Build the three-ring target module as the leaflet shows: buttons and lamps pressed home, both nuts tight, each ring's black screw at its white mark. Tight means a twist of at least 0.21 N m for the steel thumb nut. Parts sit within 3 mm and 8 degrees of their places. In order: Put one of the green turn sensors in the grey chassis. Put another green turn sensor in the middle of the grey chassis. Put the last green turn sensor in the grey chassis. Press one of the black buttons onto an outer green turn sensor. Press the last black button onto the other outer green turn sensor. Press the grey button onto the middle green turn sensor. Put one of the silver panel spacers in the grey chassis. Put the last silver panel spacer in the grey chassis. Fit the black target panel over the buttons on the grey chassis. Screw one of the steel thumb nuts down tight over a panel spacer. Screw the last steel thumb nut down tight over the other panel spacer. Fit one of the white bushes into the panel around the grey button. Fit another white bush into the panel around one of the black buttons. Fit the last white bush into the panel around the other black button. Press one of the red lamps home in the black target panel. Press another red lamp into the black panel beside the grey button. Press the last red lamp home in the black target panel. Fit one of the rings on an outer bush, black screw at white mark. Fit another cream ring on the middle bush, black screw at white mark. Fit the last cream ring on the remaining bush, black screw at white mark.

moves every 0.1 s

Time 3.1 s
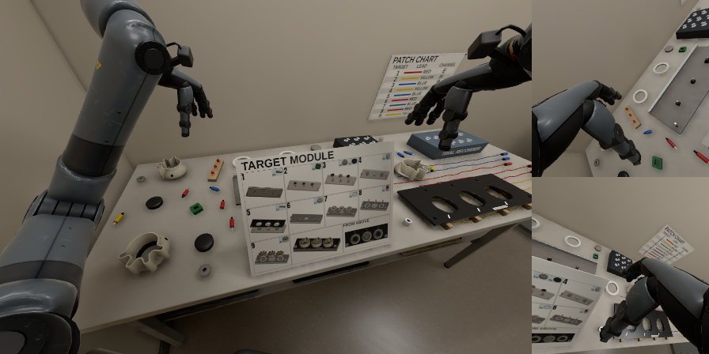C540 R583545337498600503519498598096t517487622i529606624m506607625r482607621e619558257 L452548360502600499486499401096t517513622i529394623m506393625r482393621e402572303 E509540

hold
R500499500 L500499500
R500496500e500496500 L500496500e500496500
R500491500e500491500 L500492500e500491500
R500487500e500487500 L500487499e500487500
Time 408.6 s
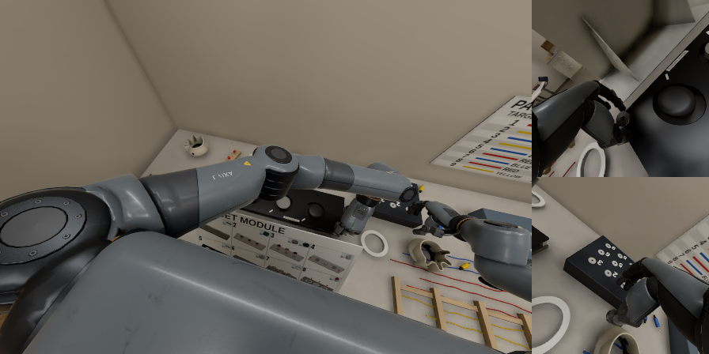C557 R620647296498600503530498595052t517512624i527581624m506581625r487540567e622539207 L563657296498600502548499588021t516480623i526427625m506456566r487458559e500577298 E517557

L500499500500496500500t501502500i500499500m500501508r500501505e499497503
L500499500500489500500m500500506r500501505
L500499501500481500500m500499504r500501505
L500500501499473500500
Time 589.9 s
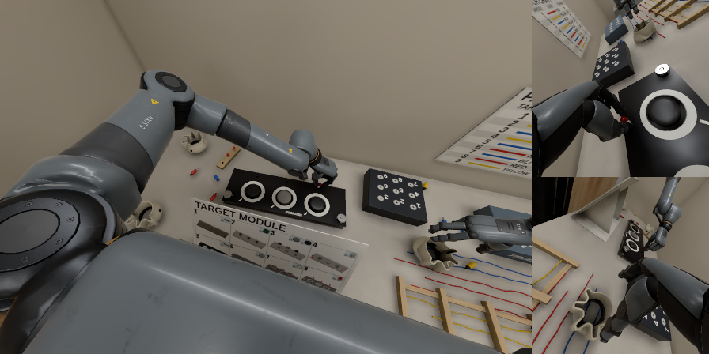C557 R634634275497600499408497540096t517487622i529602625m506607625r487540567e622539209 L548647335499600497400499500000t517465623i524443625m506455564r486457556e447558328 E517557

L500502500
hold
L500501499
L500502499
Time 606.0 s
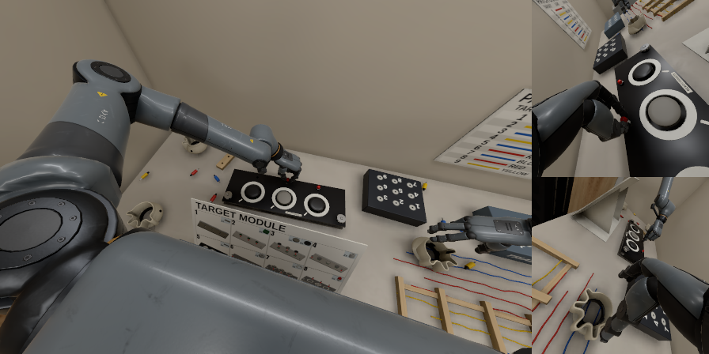C557 R634635275497600499408497540096t517487622i529602625m506607625r487540567e623539210 L518649341499600497400499500000t516465623i524444625m506455563r486457557e424552325 E517557

hold
L500501500
L500502500t507482494i498520491
L500502500
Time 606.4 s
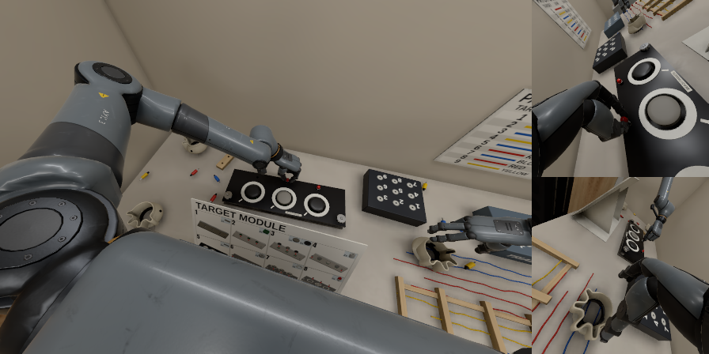C557 R634635275497600499408497540096t517487622i529602625m506607625r487540567e623539210 L518650342499600497400499500000t517466623i524444625m506455563r486457557e424552325 E517557

L500502500
L500502500
hold
L500501500
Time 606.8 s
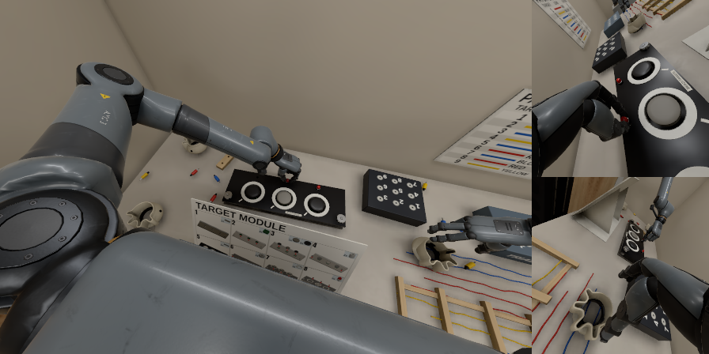C557 R634635275497600499408497540096t517487622i529602625m506607625r487540567e623539210 L518650342499600497400499500000t518466624i524444625m506455563r486457557e424553325 E517557

L500502500
hold
L499501500
L499501500
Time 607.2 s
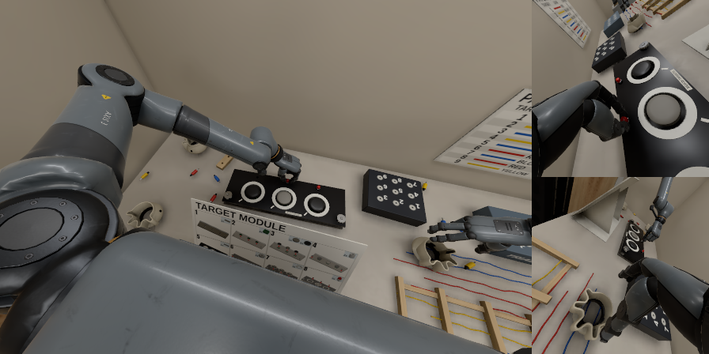C557 R634635275497600499408497540096t517487622i529602625m506607625r487540567e623539210 L518651342499600497400499500000t518466624i524444625m506455563r486457557e425553325 E517557

L500502500
L500502500
L500502500
hold
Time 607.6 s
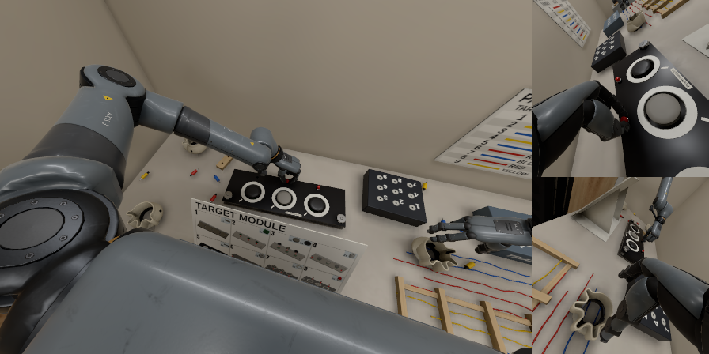C557 R634635275497600499408497540096t517487622i529602625m506607625r487540567e623539210 L518652342499600497400499500000t518466624i524444625m506455563r486457557e425554325 E517557

L500501500t504482494
L499501500
L499502500
hold
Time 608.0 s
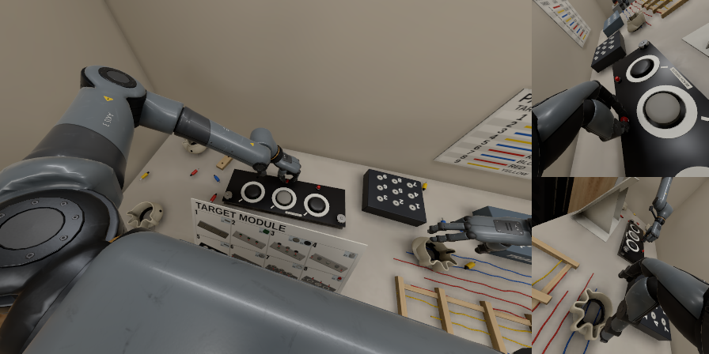C557 R634635275497600499408497540096t517487622i529602625m506607625r487540567e623539210 L518652342499600497400499500000t518466624i524444625m506455563r486457557e425554325 E517557

L500502500
L500503500
L500500500
hold
hold
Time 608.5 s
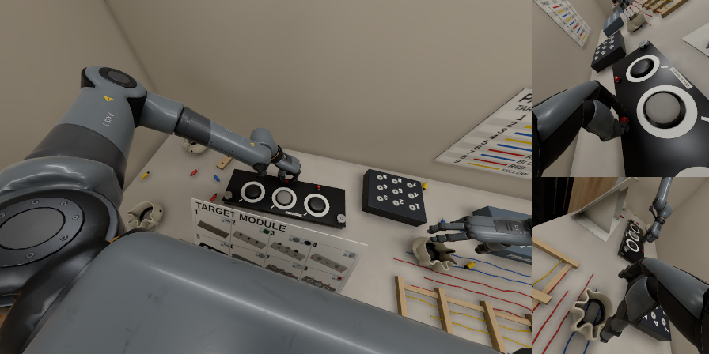C557 R634635275497600499408497540096t517487622i529602625m506607625r487540567e623539210 L518652342499600497400499500001t518467624i524444625m506455563r486457557e425554325 E517557

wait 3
L500502500
L500503500
hold
hold
L500501500
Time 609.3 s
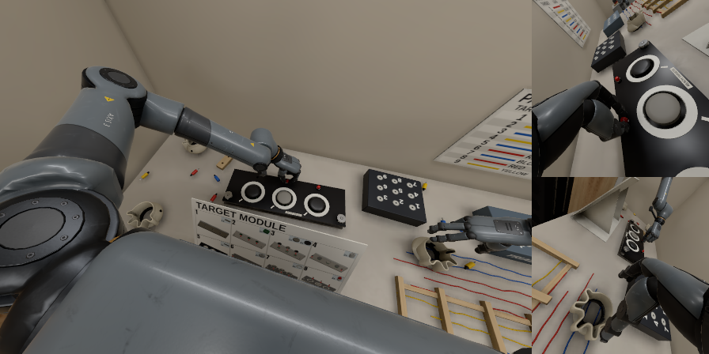C557 R634635275497600499408497540096t517487622i529602625m506607625r487540567e623539210 L519652342499600497400499500001t517467624i524444625m506455563r486457557e425555325 E517557

L500500500t504481494i499518492
L500499500
L500498500
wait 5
Lt502490497i499509496
L500498501t500499500i500500501
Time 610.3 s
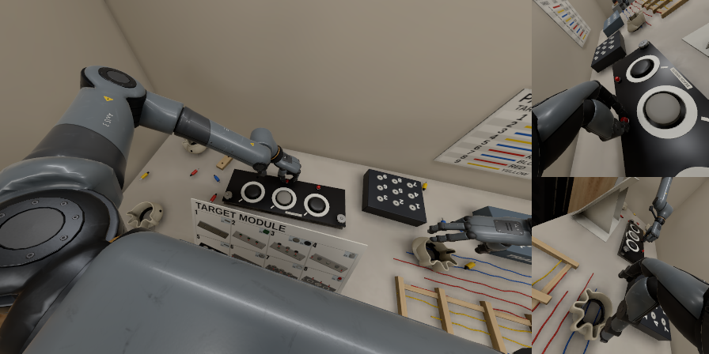C557 R634635275497600499408497540096t517487622i529602625m506607625r487540567e623539210 L518652342499600497400499500001t517467624i524444625m506455563r486457557e425554325 E517557

Lt500501500i500499500
Lt500502500i500499500
Lt500502500i500498499
Lt500502499i500498499
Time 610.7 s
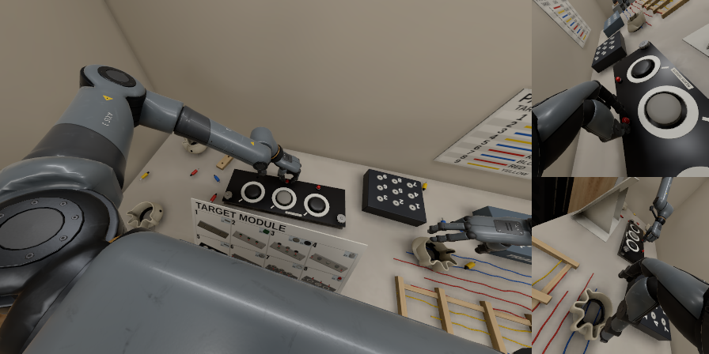C557 R634635275497600499408497540096t517487622i529602625m506607625r487540567e623539210 L519652342499600497400499500005t517470624i524442625m506455563r486457557e425554325 E517557

Lt500507499i501491499m500501504r500501504
Lt500509499i501488500m500502507r500502506
Lt500507500m500501508r500502507
Lt500503500m500500507r500501505
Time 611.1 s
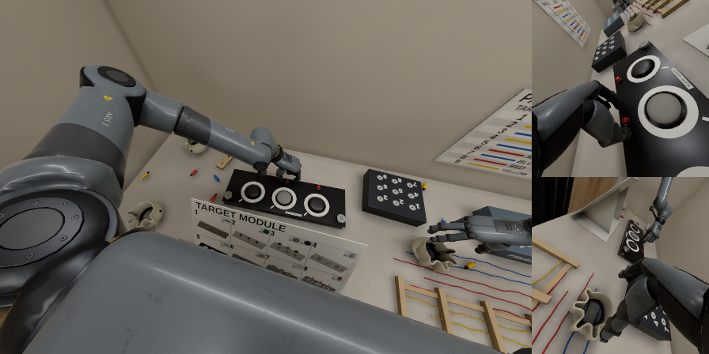C557 R634635275497600499408497540096t517487622i529602625m506607625r487540567e623539210 L519652342499600497400499500017t517477623i526431625m506457569r487459562e425554325 E517557

Li500499500m500500505r500500504
Lm500500503
hold
L500499499
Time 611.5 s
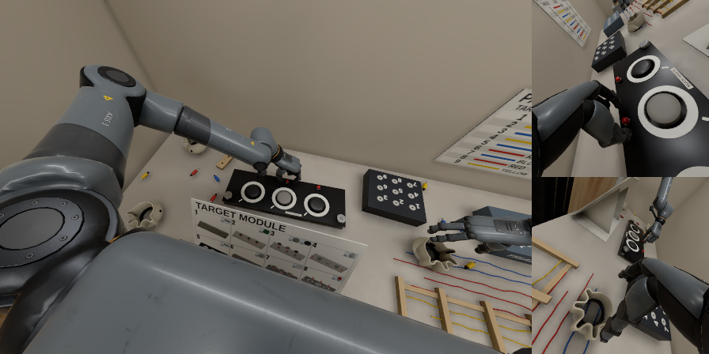C557 R634635275497600499408497540096t517487622i529602625m506607625r487540567e623539210 L518652342499600497400499500018t517478623i526430625m506456574r487459566e425554325 E517557

L500497499
L499494500
L500491500
L500488500
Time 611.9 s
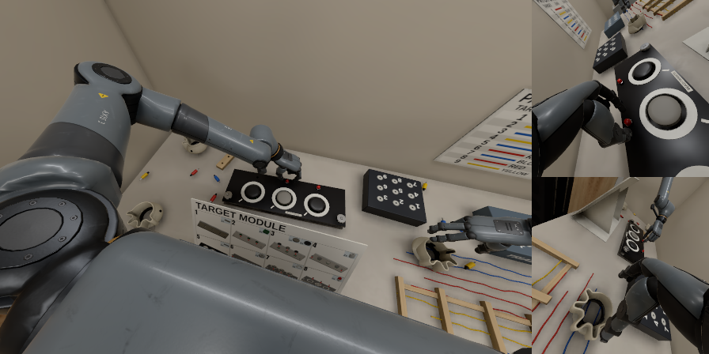C557 R634635275497600499408497540096t517487622i529602625m506607625r487540567e623539210 L518649342499600497400499500018t517478623i526430625m506456574r487459566e424552325 E517557

L500490499m500500501
L500495500
hold
hold
hold
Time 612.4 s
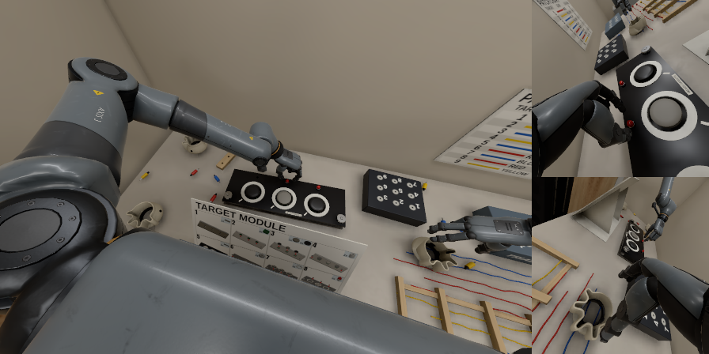C557 R634635275497600499408497540096t517487622i529602625m506607625r487540567e623539210 L518647342499600497400499500018t517478623i526430625m506456575r487459566e423551324 E517557

L493496505
L484492511
L475492519500499500500
L468494526
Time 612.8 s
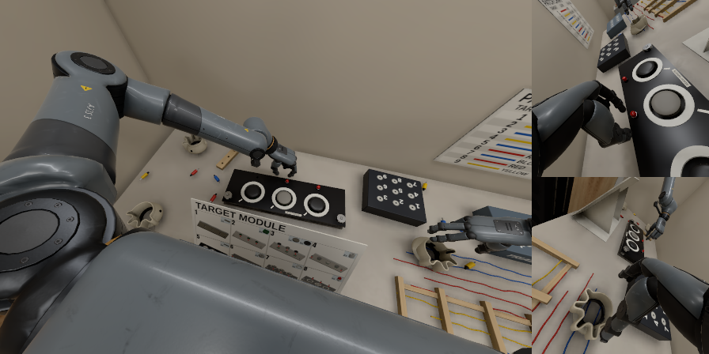C557 R634635275496600499408497540096t517487622i529602625m506607625r487540567e622539210 L512644347499600498400499499018t517478623i526430625m506456575r487459566e420547323 E517557

L465498529500498500500
L464501529499498500500
L464502529499498500500
L464501528500498500500e487505492
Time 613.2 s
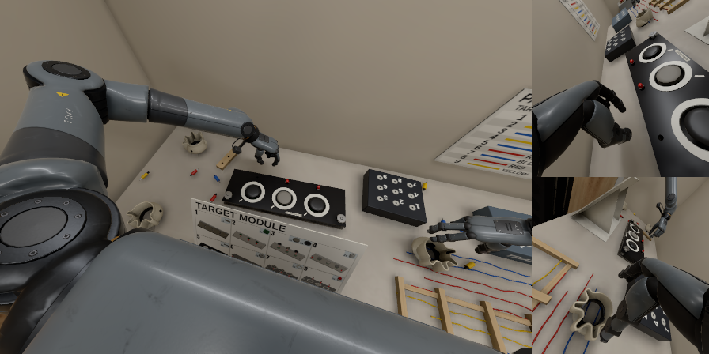C557 R634635275496600499408497540096t517487622i529602625m506607625r487540567e623539210 L499644358499600497400499497018t517478623i526430625m506456575r487459566e411550319 E517557

Re500500500 L464501528501498500500
L464501530500498500500e492506495
L465502529499498501500
L465498531500498500500
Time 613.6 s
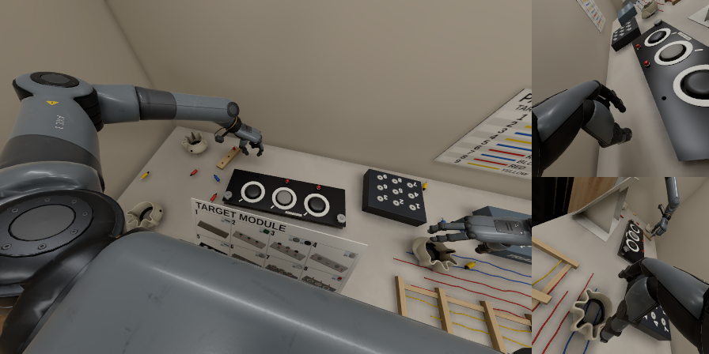C557 R634635275497600499408497540096t517487622i529602625m506607625r487540567e623539210 L481644372500600497400499493018t517478623i526430625m506456575r487459566e408553317 E517557

L465501528500498500500
L467500528501497500500
L468504527
L470509526500498501500e510511505
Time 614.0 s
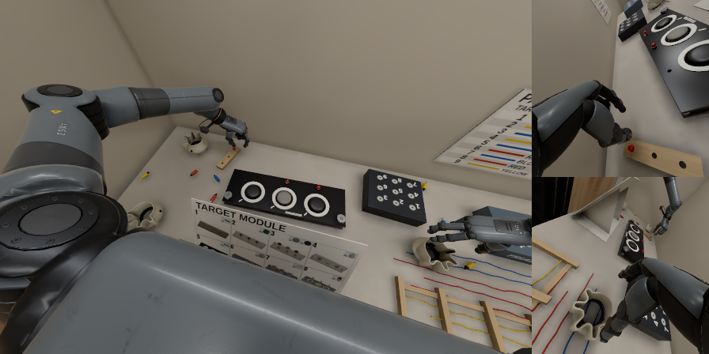C557 R634635275497600499408497540096t517487622i529602625m506607625r487540567e623539210 L466645385500600498400500490018t517478623i526430625m506456575r487459566e408558316 E517557

L478513519
L488515511500499500500
L494517505
L498514502
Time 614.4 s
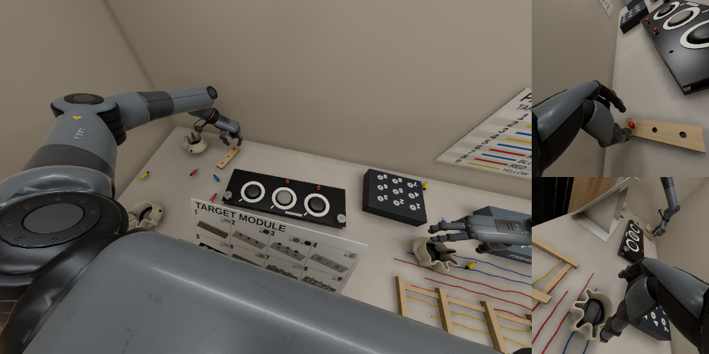C557 R634635275497600499408497540096t517487622i529602625m506607625r487540567e622539209 L459651391500600497401500488018t517478623i526430625m506456575r487459566e412563318 E517557

L499508500
hold
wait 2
L500500500
L500501500
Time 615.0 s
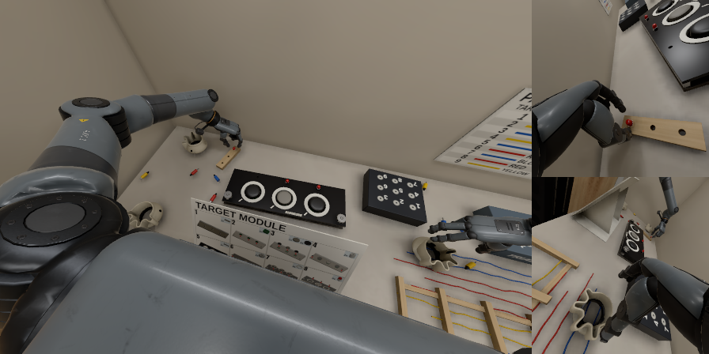C557 R634635275497600499408497540096t517487622i529602625m506607625r487540567e623539210 L459653391500600497401499488018t517478623i526430625m506456575r487459566e413564318 E517557

L500503500
L500505500
L500505500
L501505500
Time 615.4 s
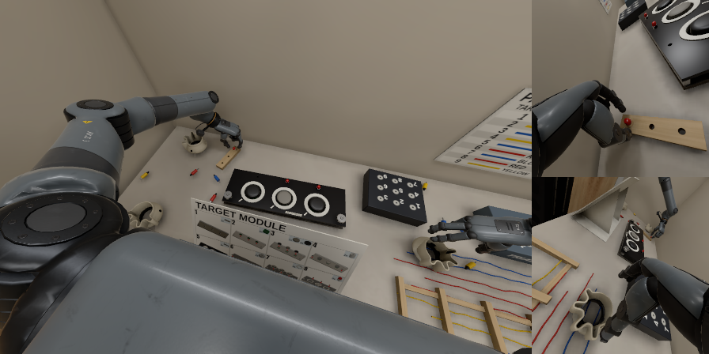C557 R634635275497600499408497540096t517487622i529602625m506607625r487540567e623539210 L459655391500600497401499488018t517478623i526430625m506456575r487459566e414565318 E517557

L501505499
L500505499
L500504500
hold
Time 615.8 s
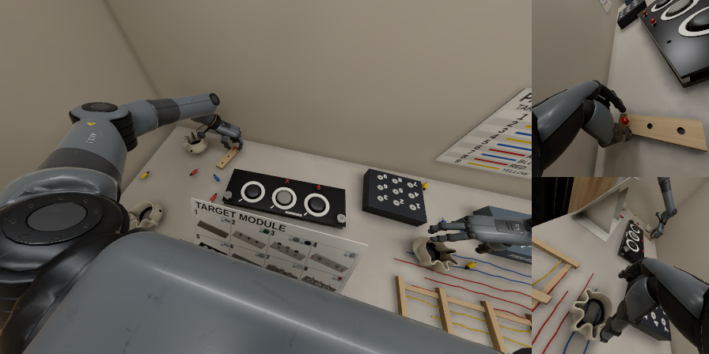C557 R634635275497600499408497540096t517487622i529602625m506607625r487540567e623539210 L459657391500600497401499488018t517478623i526430625m506456575r487459566e415567318 E517557

L500501500
hold
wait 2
Lt500495500i500505500
hold
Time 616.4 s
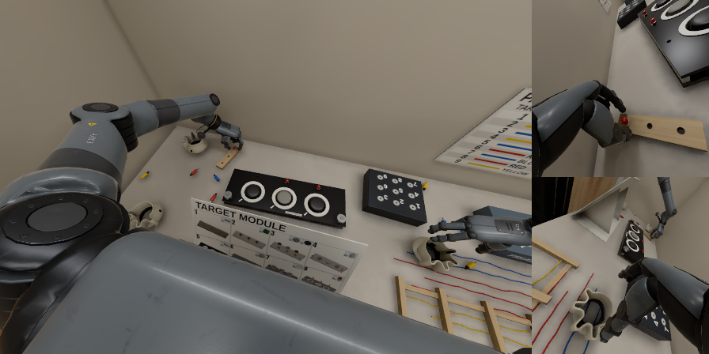C557 R634635275497600499408497540096t517487622i529602625m506607625r487540567e623539210 L459658391500600497401499488017t517477623i526431625m506456575r487459566e415567318 E517557

hold
Lt500496500i500505500
Li500505500
Lt500497500i500505500
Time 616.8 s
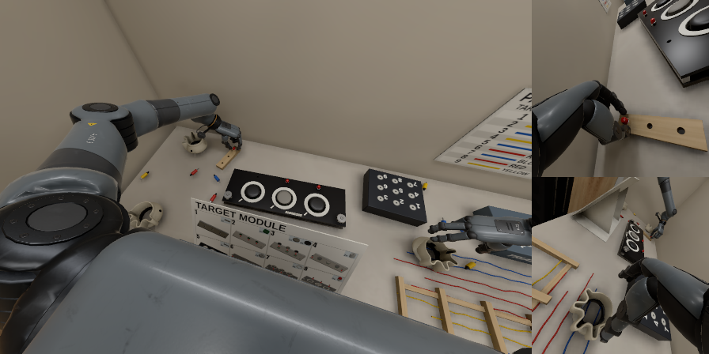C557 R634635275497600499408497540096t517487622i529602625m506607625r487540567e623539210 L459658391500600497401499488009t517472623i525436625m506456575r487459566e415567318 E517557

Lt500496500i500505500
Lt500496500i500505500
Lt500496500i500505500
Lt500496500
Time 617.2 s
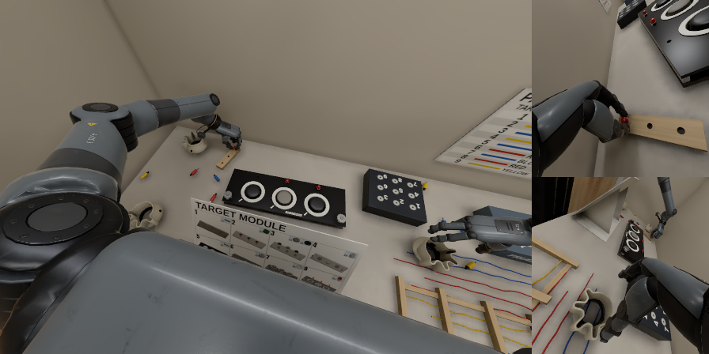C557 R634635275497600499408497540096t517487622i529602625m506607625r487540567e623539210 L459658391500600497401499488003t517468624i524442625m506456575r487459566e415567318 E517557

Lt500496499i499505498m500500499
Lt501489496i499511495m500500497r500500498
Lt502483494i498517492r500500497
Lt503483494m500500497
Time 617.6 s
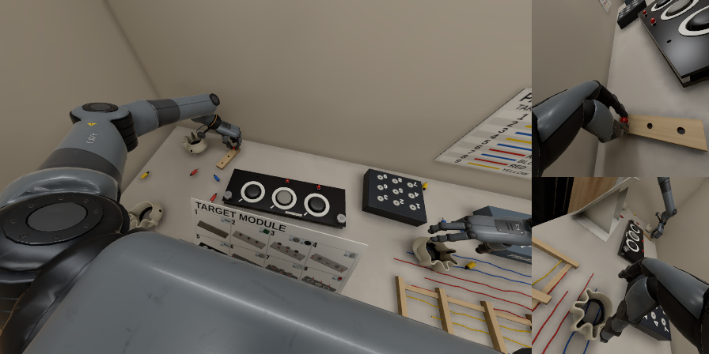C557 R634635275497600499408497540096t517487622i529602625m506607625r487540567e623539210 L459658391500600497401499488000t515466623i524444624m506456573r487459565e415567318 E517557

L500500500t504483495i499517493m500500497r500500497
Lm500500497r500500497
Lm500500497
Lm500500497r500500497
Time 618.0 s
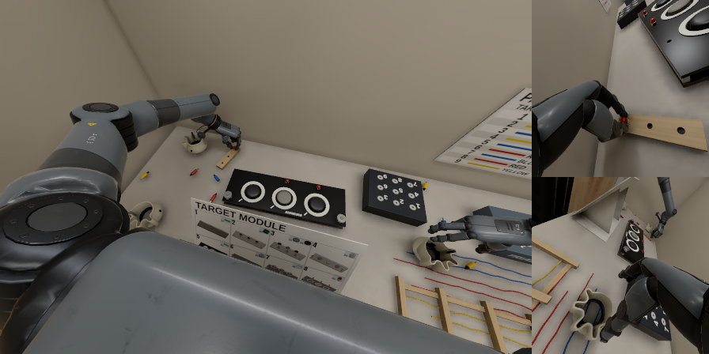C557 R634635275497600499408497540096t517487622i529602625m506607625r487540567e623539210 L459658391500600497401499488000t515466623i524444625m506456570r487459561e415567318 E517557

hold
L500499500t506484494m500500497r500499497
L500498500
L500496500m500500497r500499498
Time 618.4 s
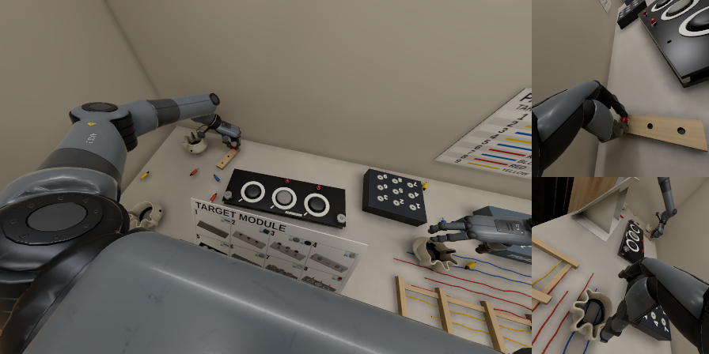C557 R634635275497600499408497540096t517487622i529602625m506607625r487540567e623539210 L459657391500600497401499488000t515466623i524444625m506456566r487458558e415567318 E517557

L499494500
L499491500
L500488500m500499499r500499499
L501484499e495486500
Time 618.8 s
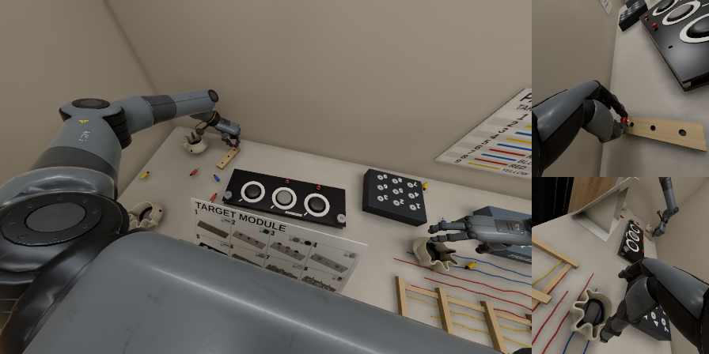C557 R634635275497600499408497540096t517487622i529602625m506607625r487540567e623539210 L459653391500600497401499488000t516466623i524444625m506456564r486457556e413565318 E517557

L502481498
L508480491500501500500
L514483482
L519487474500502500500
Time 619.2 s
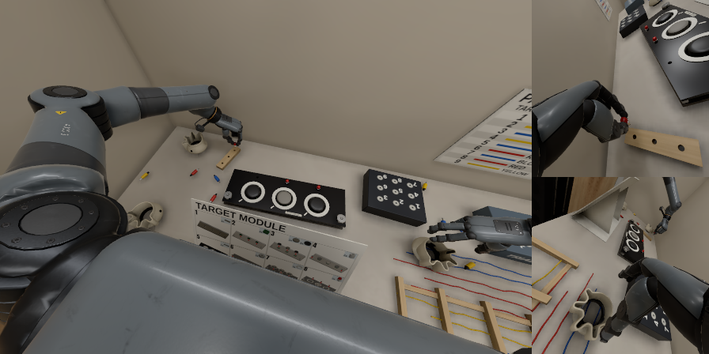C557 R634635275496600499408497540096t517487622i529602625m506607625r487540567e623539210 L464645385499600498401499489000t516466623i524444625m506455563r486457556e408558316 E517557

L522493468500503500500
L523497465500503500500
L524497464500503500500e492486495
L524497463499503500500
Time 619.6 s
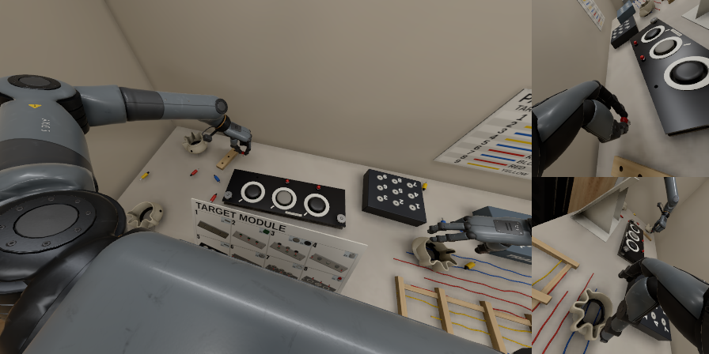C557 R634635275497600499408497540096t517487622i529602625m506607625r487540567e623539210 L474643370499600498400499494000t516466623i524444625m506455563r486457556e403551313 E517557

L524497464499503500500
L524498464500504500500
L524498465500503499500
L521501469500503499500e503493502
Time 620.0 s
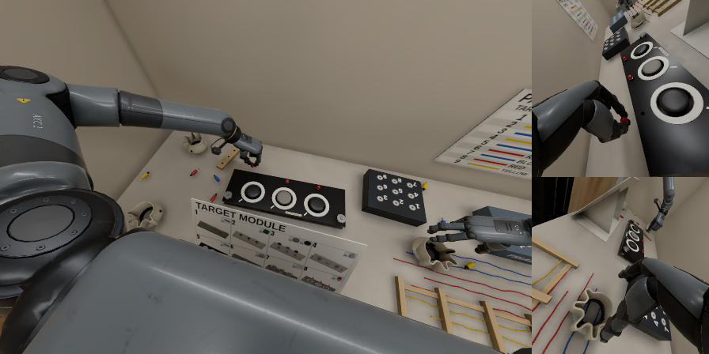C557 R634635275497600499408497540096t517487622i529602625m506607625r487540567e623539210 L484643354499600498400499499000t516466623i524444625m506455563r486457556e402548312 E517557

L517504476
L511508485
L504511494499501500500t506484495i498518492
L500510499
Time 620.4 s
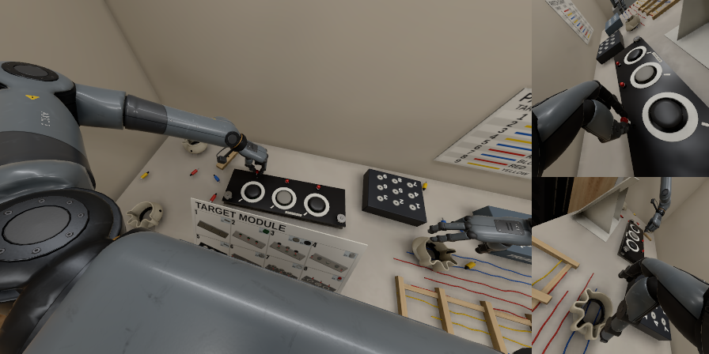C557 R634635275497600499408497540096t517487622i529602625m506607625r487540567e622539210 L488645349499600497400499501000t516466623i524444625m506455563r486457556e403547314 E517557

L499504500500500500500
hold
hold
L500500500
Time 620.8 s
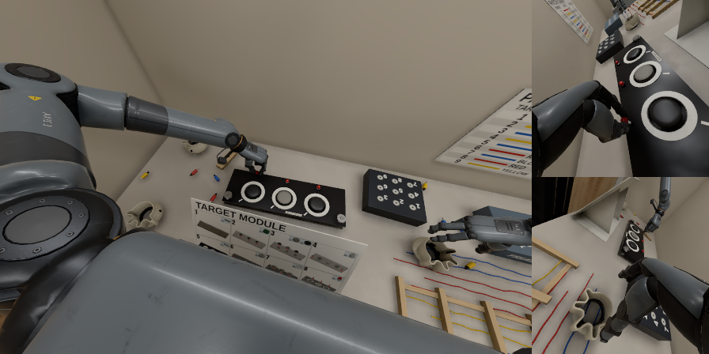C557 R634635275497600499408497540096t517487622i529602625m506607625r487540567e623539210 L488647349499600497400499501000t516467623i524445625m506455563r486457556e404548314 E517557

L500501500
L500502500
L500503500
L501503500
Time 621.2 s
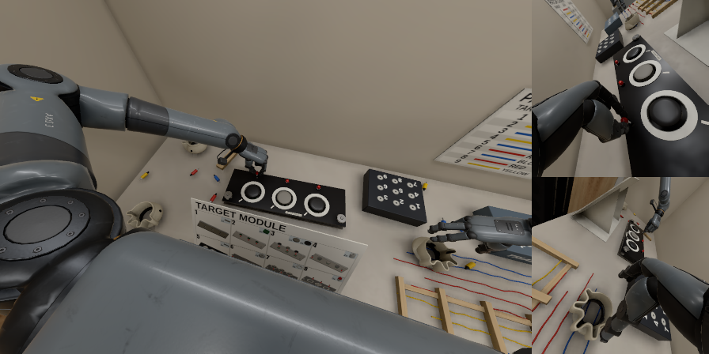C557 R634635275497600499408497540096t517487622i529602625m506607625r487540567e623539210 L488648349499600497400499501000t516467623i524445625m506455563r486457556e404548314 E517557

L501502500
L500502501
L499502501
L499502500
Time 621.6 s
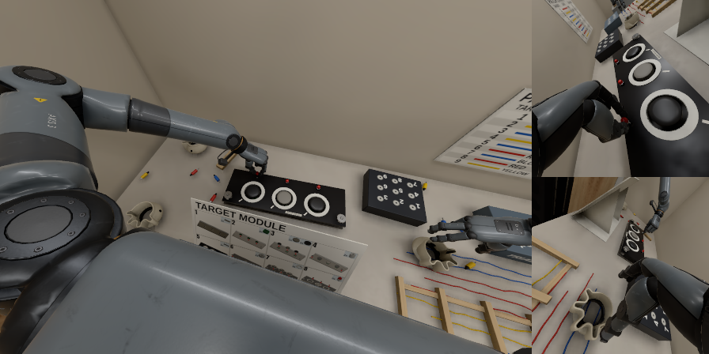C557 R634635275497600499408497540096t517487622i529602625m506607625r487540567e623539210 L488649349499600497400499501000t516467623i524445625m506455563r486457556e404549314 E517557

hold
L500501500
L500501500
L500502500
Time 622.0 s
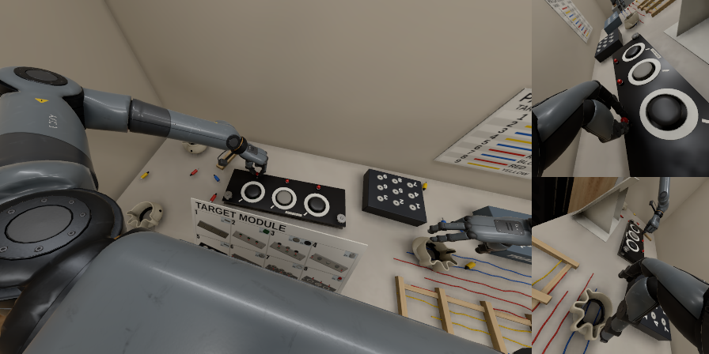C557 R634635275497600499408497540096t517487622i529602625m506607625r487540567e623539210 L488649349499600497400499501000t516467623i524445625m506455563r486457556e404549315 E517557

hold
L500501500
L500501499
L500502499
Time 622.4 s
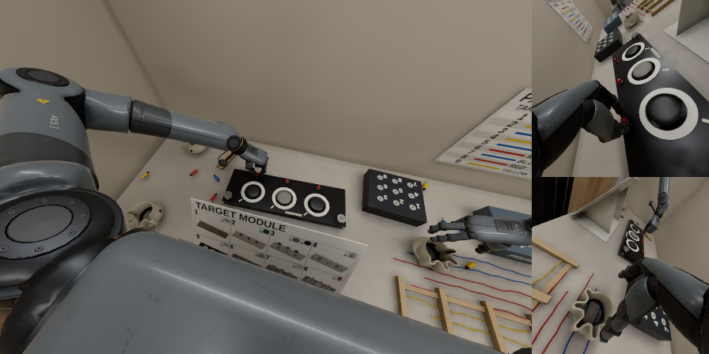C557 R634635275497600499408497540096t517487622i529602625m506607625r487540567e623539210 L488650349499600497400499501000t516467623i524445625m506455563r486457556e405550315 E517557

hold
L500502500t506482494
hold
L499501500
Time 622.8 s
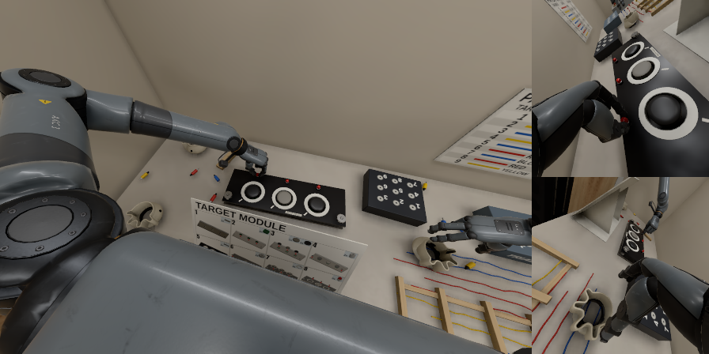C557 R634635275497600499408497540096t517487622i529602625m506607625r487540567e623539210 L488650349499600497400499501000t517467623i524444625m506455563r486457556e405550315 E517557

L499502500
L500502500
L501502500
L500502500
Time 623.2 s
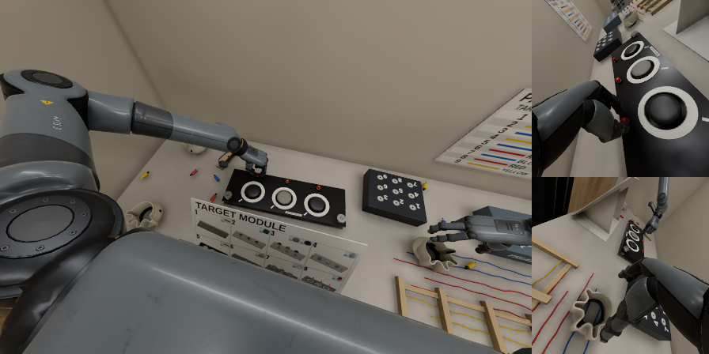C557 R634635275497600499408497540096t517487622i529602625m506607625r487540567e623539210 L488651349499600497400499501000t517467623i524444625m506455563r486457556e405550315 E517557

L500502500
L500502500
hold
L500502500
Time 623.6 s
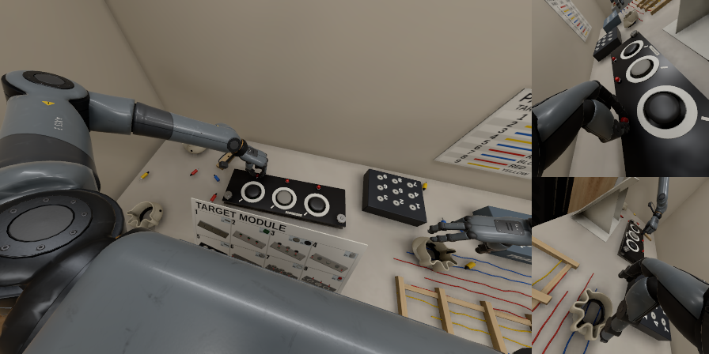C557 R634635275497600499408497540096t517487622i529602625m506607625r487540567e623539210 L488652349499600497400499501000t517467623i524445625m506455563r486457556e405551315 E517557

hold
L500500500
hold
hold
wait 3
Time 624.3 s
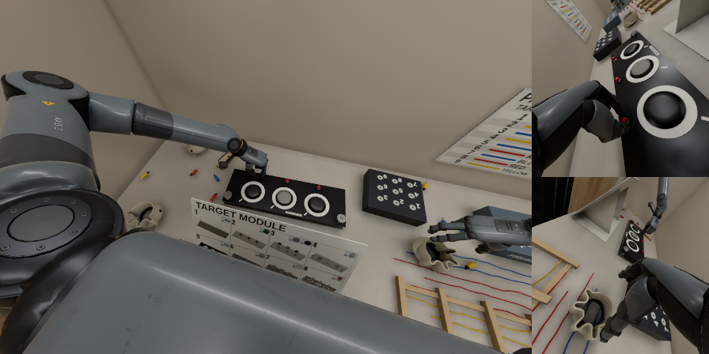C557 R634635275497600499408497540096t517487622i529602625m506607625r487540567e623539210 L488652349499600497400499501000t517467623i524445625m506455563r486457556e405551315 E517557

L501501501
L501502501
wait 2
L500501501
L500499501
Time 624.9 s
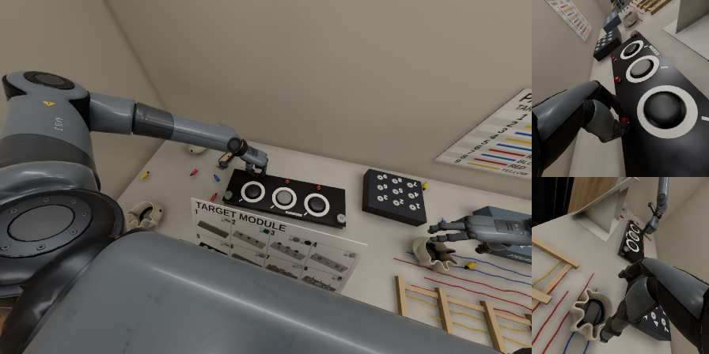C557 R634635275497600499408497540096t517487622i529602625m506607625r487540567e623539210 L488652349499600497400499501001t518467623i524445625m506455563r486457556e405551315 E517557

L500498500t504482494i499516492
L501497500
hold
hold
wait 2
